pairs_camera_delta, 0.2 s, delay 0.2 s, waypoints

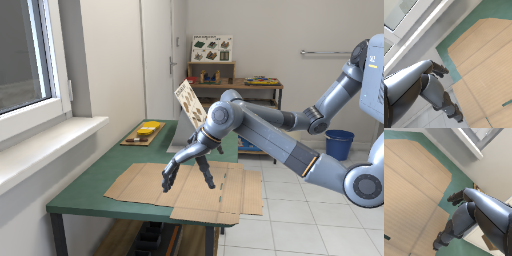R 54 90 1182, 6 94 33, -98 0 20, 96, tips 17 -13 122, 29 106 123, 6 107 125, -18 107 121. L -5 154 834, 6 97 23, 98 -1 -20, 96, tips 17 13 122, 29 -106 123, 6 -107 125, -18 -107 121. Base. Camera 489, -1 -96 -29

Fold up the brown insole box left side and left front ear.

R: position x=+0 y=+1 z=-2 rotation rx=+0.0 ry=-0.1 rz=+0.2 thumb thumb_x=+0 thumb_y=+0 thumb_z=+0 index index_x=+0 index_y=+0 index_z=+0 middle middle_x=+0 middle_y=+0 middle_z=+0 ring ring_x=+0 ring_y=+0 ring_z=+0 | L: position x=-12 y=+38 z=+14 rotation rx=+0.2 ry=-0.1 rz=+0.6 | base forward=+0 left=+0 turn_left=-0.1
